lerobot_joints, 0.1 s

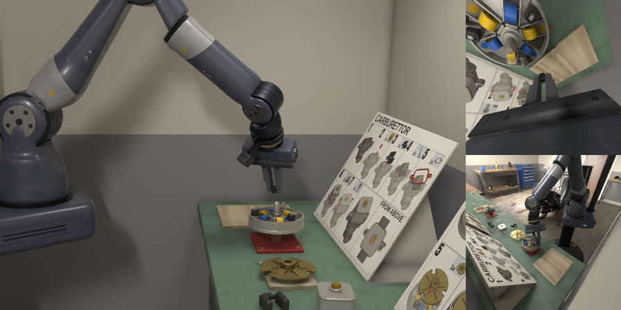R joints 38 45 84 37 47 -95, 527 -239 933, 39 25 -88, -53 85 0, 12. Torso joints 535. Camera -357 -1246 1276, 59 78 -20, 80 -60 2
{"j1.pos": 37.9, "j2.pos": 45.4, "j3.pos": 83.8, "j4.pos": 37.0, "j5.pos": 47.0, "j6.pos": -94.8, "grip.pos": 10, "t1.pos": 534.8}

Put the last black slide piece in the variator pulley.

{"j1.pos": 40.3, "j2.pos": 46.9, "j3.pos": 81.5, "j4.pos": 36.3, "j5.pos": 47.6, "j6.pos": -94.8, "grip.pos": 5, "t1.pos": 534.8}
